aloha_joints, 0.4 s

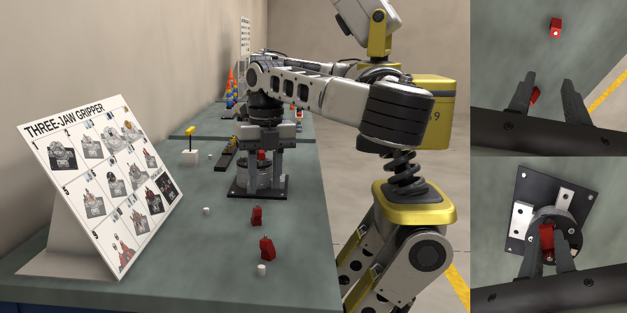R joints 98 15 -87 110 -81 92 -24, 329 11 978, 0 0 -100, 87 50 0, 15. L joints 116 82 -104 135 -80 96 -20, 296 300 980, 0 0 -100, -95 -30 0, 36. Torso joints 382. Base. Camera 242 1135 1257, 13 -96 -26, -99 -13 0
[2.021, 1.439, -1.821, 2.347, -1.389, 1.667, -0.355, 0.33, 1.704, 0.256, -1.525, 1.926, -1.418, 1.597, -0.417, 0.14, 0.382, 0.000, 0.000, 0.000]

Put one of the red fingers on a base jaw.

[2.021, 1.439, -1.821, 2.347, -1.389, 1.668, -0.355, 0.33, 1.700, 0.254, -1.528, 1.921, -1.423, 1.595, -0.421, 0.00, 0.382, 0.000, 0.000, 0.000]
